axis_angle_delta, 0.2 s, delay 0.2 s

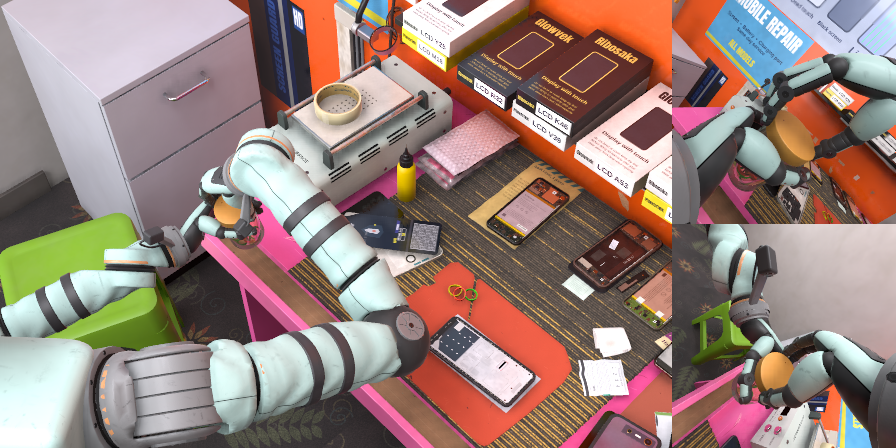R 498 -219 170, 21 -10 -97, 44 90 0, 50, tips 13 7 105, 18 69 105, 4 69 105. L 507 -247 142, 1 -100 2, -100 -1 3, 39, tips 16 -5 104, 17 -57 105, 3 -57 105. Camera -422 -506 1262, 63 9 -77, 7 -100 -6

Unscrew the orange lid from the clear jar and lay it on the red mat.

right position: 0.0 0.0 0.0; gripper: 3.5; thumb: 0.3 4.1 -1.2; index: -0.1 -2.8 -0.6; middle: 0.0 -1.7 -0.4
left position: 0.0 0.0 0.0; rotation: 0.98 -0.17 -0.02 0.1; gripper: 7.9; thumb: -0.3 1.7 -0.1; index: 0.0 -2.9 -0.1; middle: 0.1 -2.6 0.0
